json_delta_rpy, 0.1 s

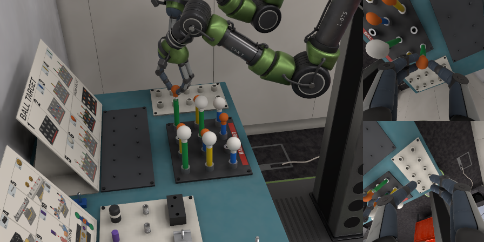R 497 -113 206, 0 0 -100, -45 -89 0, 26, tips 0 -22 146, 12 21 147, -12 21 147. L 531 98 156, 0 0 -100, 83 -56 0, 17, tips 0 17 144, 12 -17 146, -12 -18 146. Base. Camera 616 1215 843, -7 -81 -59, -99 12 -4

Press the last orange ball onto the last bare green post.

{"left": {"position": {"x": -0.4, "y": 0.0, "z": -0.8}, "grip": 0.02, "thumb": {"thumb_x": 0.0, "thumb_y": 1.0, "thumb_z": 0.0}}}
